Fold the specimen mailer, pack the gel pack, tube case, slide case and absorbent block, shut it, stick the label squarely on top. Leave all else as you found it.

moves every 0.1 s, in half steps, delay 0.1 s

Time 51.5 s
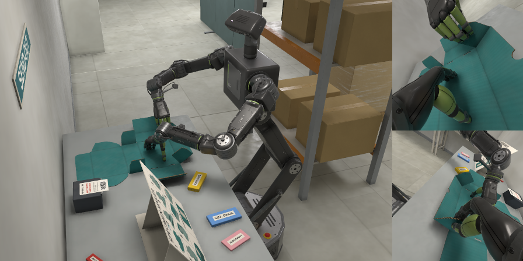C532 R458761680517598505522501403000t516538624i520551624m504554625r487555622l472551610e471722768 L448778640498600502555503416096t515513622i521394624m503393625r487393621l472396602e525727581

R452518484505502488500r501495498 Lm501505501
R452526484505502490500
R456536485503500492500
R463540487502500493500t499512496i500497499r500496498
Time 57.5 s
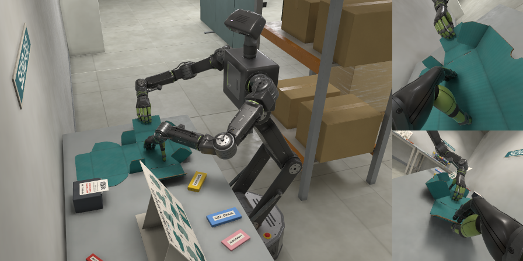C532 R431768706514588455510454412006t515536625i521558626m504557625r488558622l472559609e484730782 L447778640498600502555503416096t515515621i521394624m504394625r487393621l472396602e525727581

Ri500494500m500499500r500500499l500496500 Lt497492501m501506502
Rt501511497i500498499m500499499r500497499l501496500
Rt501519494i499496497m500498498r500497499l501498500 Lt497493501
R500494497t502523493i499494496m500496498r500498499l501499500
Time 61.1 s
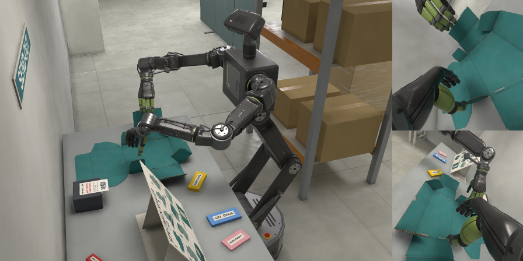C532 R441732667500600497507497400066t515507624i521588625m504588625r487588622l473589609e463707758 L428750608475596492540503408047t515483625i521421626m504421625r487421622l472420609e520713578

R516566436t500493500i500507500m500507500r500507500l500506498 L501536492t500493499i500505500m500502500
R515570447498502501500t500495500 Lt500497500i500502500
R511578467t500493500i500507500m500507500r500507500l500506497 Lt501491498i500506499m500504499
R507584481t500495500i500505500m500505500 L501498504498500501500t500503500i500499500m500501500
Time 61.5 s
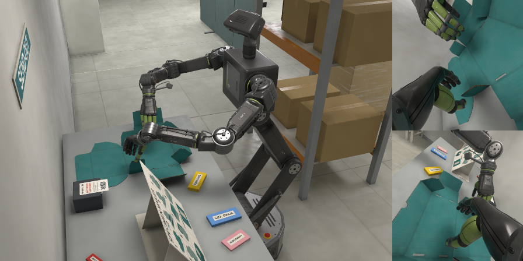C532 R444747652501600498505498400081t515499624i521595625m504595625r487596622l473595607e463715748 L426757605465593489538504408039t515479624i521426626m504424625r487424622l472422609e523717577

R505590490t500494500i500505500m500506500r500506499l499506497e512538490
R505588493t500495499i500505499m500506500r500505499l499506497
R505580496t500496499m500505500r500505500l499506497
R506570498t500497499i500503499m500504500r500504500
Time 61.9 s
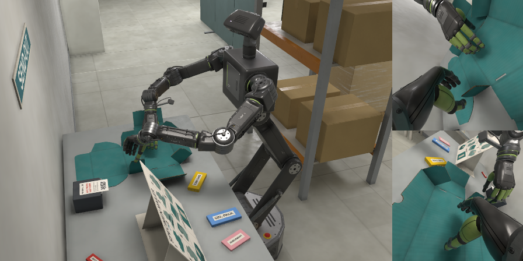C532 R445766649501600498505497400096t515491624i521603625m504602625r487603621l472600604e465723745 L426757605464593489538503407041t515481624i521425626m504425625r487424622l472422609e523717577

R504554499l500502499
R503538500
R503528503
L500500500
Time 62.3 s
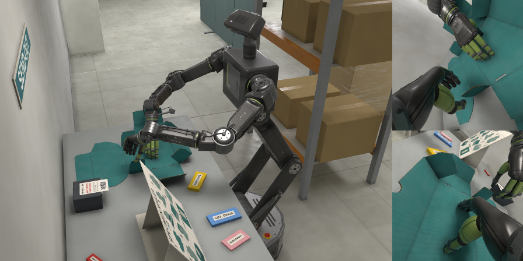C532 R445776647500600495505495400096t515487623i521606624m505605625r487606621l472604602e468728744 L426757605464593488538503408041t515481624i521425626m504425625r487424622l472422609e523717577

Rm499503501
hold
Rt500503501m499504501
hold
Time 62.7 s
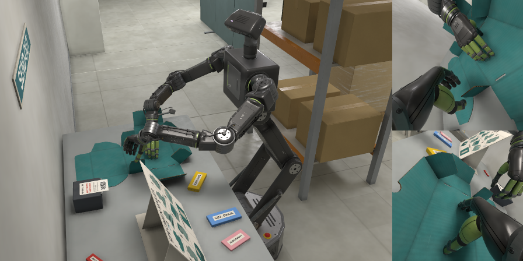C532 R445776647499600495505495400096t515486622i521606624m505604625r487606621l472604602e468729744 L426757605464593488538503407041t515481624i521425626m504425625r487424622l472422609e523717577

Rt500504501m499505501
L497500500
Rt500505502m498506501
Rm498506501
Rt500506502m498507501
hold
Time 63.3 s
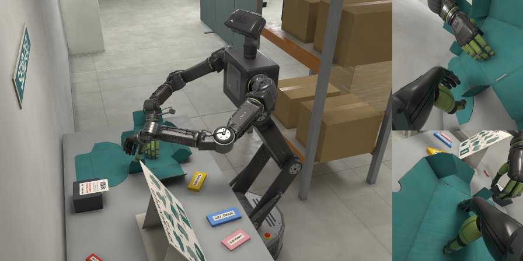C532 R445776647499600495505495400096t515486622i521606624m505604625r487606621l472604602e468729744 L426757605464593488538503408041t515481624i521425626m504425625r487424622l472422609e522717578

hold
Rm498507500
Rt500506501m497508500
hold
hold
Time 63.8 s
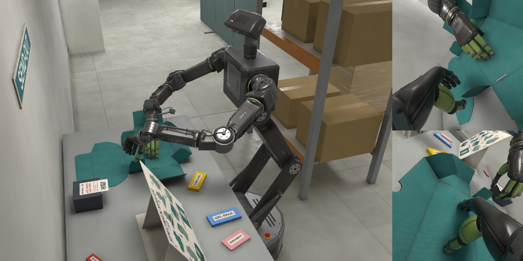C532 R445776647499600494505495400096t515487623i521606624m505605626r487606621l472604602e468729744 L426757605464593488538503407041t515481624i521425626m504425625r487424622l472422609e522717578

Rm497507499
Rt500506502
Rt499507502
Rt499506501m499502500
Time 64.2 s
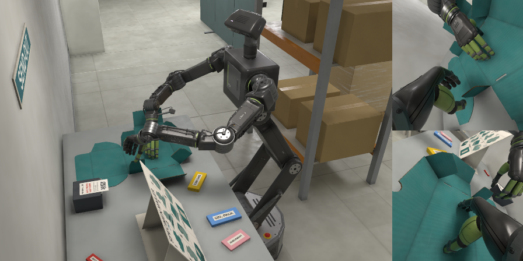C532 R445776648500600495505495400096t516487622i521606624m503610625r487606621l472604602e468728744 L426757605464593488538503407041t515481624i521425626m504425625r487424622l472422609e522717578

Rt499506501m499502500
Rm499501500
R504526505504500499500
Rm499499501
L500504500
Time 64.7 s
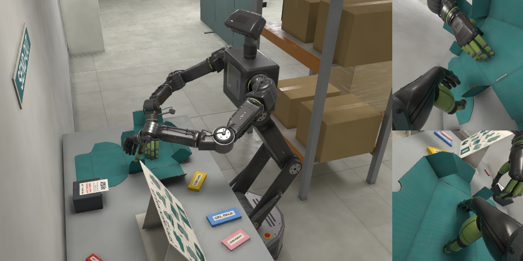C532 R445776648499600496505496400096t516487622i521606624m503610624r487606621l472604602e468728744 L426757605464593488538503408041t515481624i521425626m504425625r487424622l472422609e523717578

R503526503503506497500t498505501m499497502 L500524500
R500526503503510497500 L500546500
R500526503503512497500m499496502 L500556500
R498524504504512499500 L500552500e504516507
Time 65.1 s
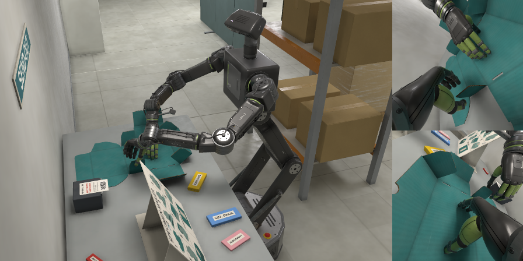C532 R445776647500600496501496400096t513487622i521606624m506610624r487606621l472604602e468728744 L426764605464593488538503407041t515481624i521425626m504425625r487424622l472422609e523720579

Rt502506501m496495502 L500530500
hold
R498524504504504499500t503506501m495494502 L500500500
Rt504506502m495493503 Lt500495500i500506500m500505500r500505500l500505500
Rm494492503
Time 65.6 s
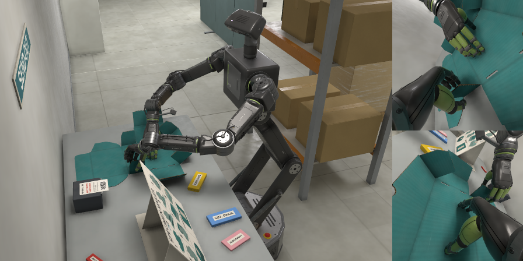C532 R445776647499600496498496400096t513486622i521606624m507610624r487606621l472604602e468729744 L426769605464593488538503408041t515481624i521425626m504425625r487424622l472422609e523722580

Rt504506502 Li500506500m500505500r500505500l500505500
Rt504507502m494493502 Lt500496500i500506500m500505500r500505500l500505500
R499526508506504498500t505507502m493493502 Lt500496500i500506500m500505500r500505500l500505500
Rm493492502 Lt500496500i500506500m500505500r500505500l500505500
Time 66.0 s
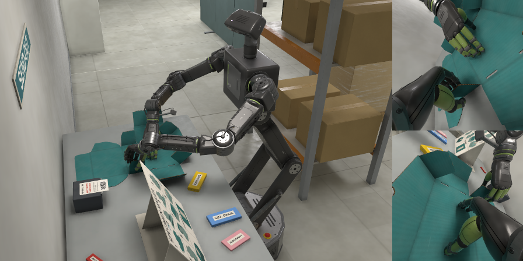C532 R445776647499600495498495400096t513485622i521606624m506608625r487606621l472604602e468729744 L426769605464593488538503408030t515476624i521432626m504431625r488430622l472429609e523722580

Lt500496500i500506500m500505500r500505500l500505500
Rt506506501 Lt500496500i500506500m500505500r500505500l501505500
Rm495491502 Lt500496500i500506500m500505500r500505500l501506500
Lt500496500i500507500m500505500r500505500l500505500
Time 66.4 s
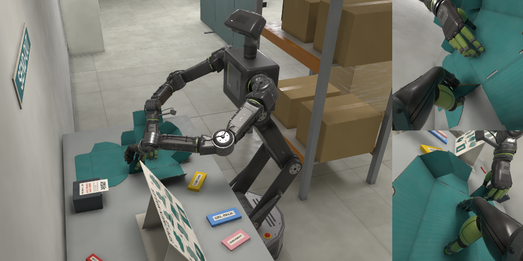C532 R445776647499600495498495400096t514486622i521606624m503608625r487606621l472604602e468729744 L426769605464593488538503407018t515472624i521440626m504438625r488437622l472435609e523722580

Lt500495500i500507500m500505500r500505500l500505500
Rt505506502m496490502 Lt500495500i500506499m500505500r500505500l500505500
Rt505505502 Lt500495500i500504499m500505500r500505500l500505500
Rm497490502 Lt500495500m500505500r500505500l500505500
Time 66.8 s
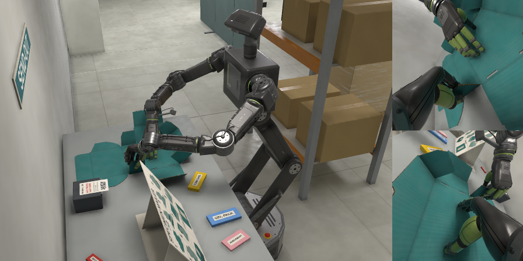C532 R445776647499600495498495400096t514486622i521606624m503608625r487606621l472604602e468729744 L426769605464593488538503407006t515466624i521448626m504444625r487443622l472442609e523722580

Rt506507502 L504496502501500502500t500499500m500500499r500508500l500507500
Rt506507502 L519484507498500507500t500493497i500505498m500500499
Rm498492502 L537472513496500511500t501486494i499509496m500502498r500503499
L547472515498500510500t502481492i499509496m500504498r501505498
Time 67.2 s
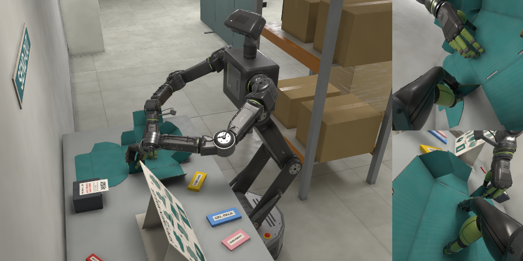C532 R445776646499600495498495400096t515486622i521606624m503607625r487606621l472604602e468729744 L427768605462592488538503407002t515465625i521450625m504447625r487449623l472449610e525722578

Rm498491502 L551480517t503482494r501506497
L554488520i499509496l500501500
L551496519
L535500513t506482494i500508497
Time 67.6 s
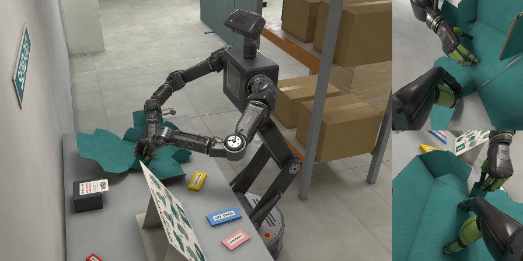C532 R444776646499600495498495400096t516486622i521606624m503607625r487606621l472604602e468729744 L436764608457590487537504407000t512464624i520451625m504449624r486448623l472450609e535722571

Rt504505501
Rt504505501 Lm500501500
hold
Rm498490502 Lt507481493
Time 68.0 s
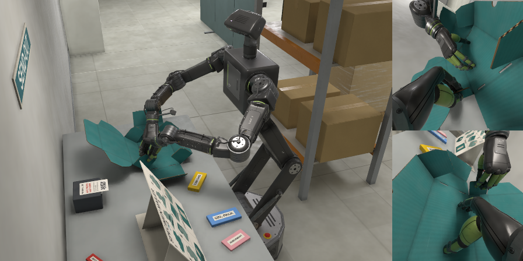C532 R445776647499600495498495400096t516486622i521606624m504607625r487606621l472604602e468729744 L440763610457590487537504407000t513464624i522452625m504449624r486449623l472451609e538722569

hold
hold
Rt503505501
hold
Rm498490503 Lt508481493
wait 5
Rt502506501m499490502 Lt508481493
Lm500502499
L507504502t508482493
L522510507t508483493i498507497m500501499
L539516514500496497500t508484494
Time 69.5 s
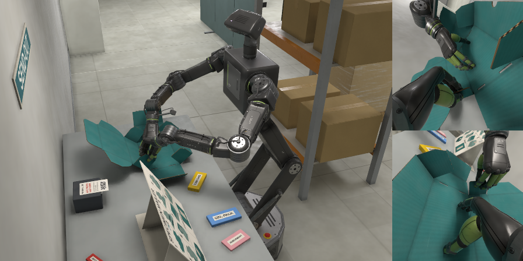C532 R444776647499600495497495400096t516486622i521606624m504607626r487606621l472604602e468729744 L440763610457589487537504407000t514464624i522452625m504449624r486449623l472451609e538722569

Rm498489501 L546526516i499506498
L541532515t507484495m500501500l501500500
Rt502506502 L528534508t506485495i500506498l504500500
L513532502l507501499
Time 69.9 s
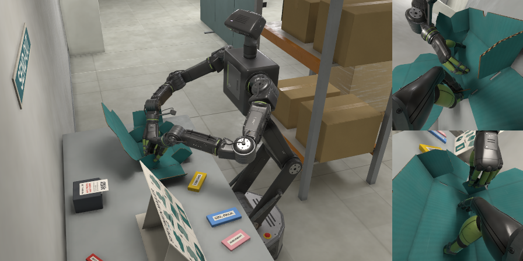C532 R445776647499600495497495400096t515486622i521606624m504607625r487606621l472604602e468729744 L447766613456589486538504408000t516464624i521451625m504449624r486448623l468451609e544723567

L507534499l510501499
Rm499489502 L506538498t504486495l511501499
Rt502506501 Lt500486495i500506497r502504498l506499500
Rt503506501 L506536495502498490500l505498500
